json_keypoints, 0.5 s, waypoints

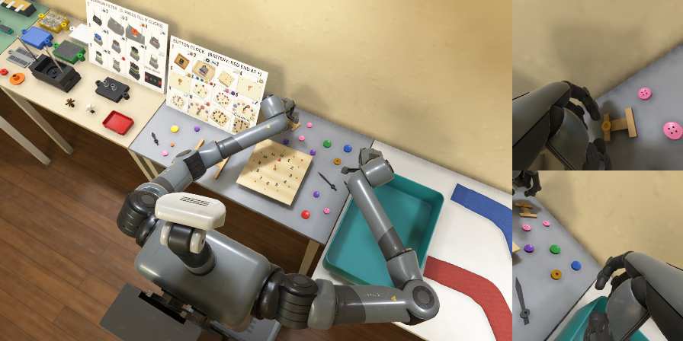R 612 -235 145, 0 1 -100, 97 23 0, 18, tips 17 23 107, 26 70 109, 6 44 75, -13 40 67. L 740 117 49, -3 -2 -100, -99 -10 3, 14, tips 17 -25 107, 26 -68 109, 6 -44 75, -13 -40 67. Base. Camera -41 -221 1283, 38 24 -89, 48 -88 -4
{"right": {"points": [612.1, -235.4, 265.2, 593.7, -239.0, 145.2, 630.4, -230.2, 145.2], "thumb": [16.8, 22.6, 107.3], "index": [26.1, 70.0, 108.8], "middle": [5.6, 43.8, 75.1], "ring": [-13.1, 40.1, 67.0]}, "left": {"points": [743.8, 118.8, 168.5, 722.9, 115.0, 49.1, 757.1, 118.3, 48.0], "thumb": [17.5, -24.9, 107.2], "index": [25.9, -67.8, 108.9], "middle": [5.6, -43.6, 75.0], "ring": [-13.1, -40.1, 67.0]}, "base": [0.0, 0.0, 0.000]}

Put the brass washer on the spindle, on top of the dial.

{"right": {"points": [611.0, -235.2, 265.7, 592.9, -239.0, 145.6, 629.9, -230.2, 145.8], "thumb": [17.6, 22.2, 107.4], "index": [26.0, 69.6, 108.4], "middle": [5.6, 43.8, 74.9], "ring": [-12.9, 40.1, 66.6]}, "left": {"points": [766.0, 123.8, 153.1, 746.9, 120.0, 33.4, 781.6, 123.2, 32.9], "thumb": [17.3, -23.8, 107.3], "index": [25.7, -68.2, 108.9], "middle": [5.6, -43.7, 74.8], "ring": [-13.1, -40.2, 67.3]}, "base": [0.0, 0.0, 0.001]}
